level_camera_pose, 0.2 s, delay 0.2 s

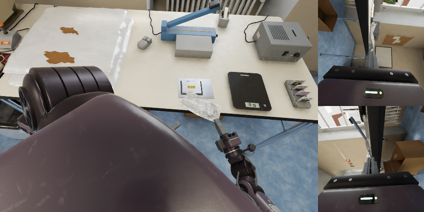R 252 616 270, -31 -3 95, 0 100 3, 2. L 76 602 250, 78 3 63, 2 -100 2, 0. Camera 1356, 0 87 49, 100 0 0
R563654318469497595500600503002 L519650313578503563502400502000

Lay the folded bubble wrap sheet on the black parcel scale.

R571654319450500587500600500000 L519650313578503563502400502001
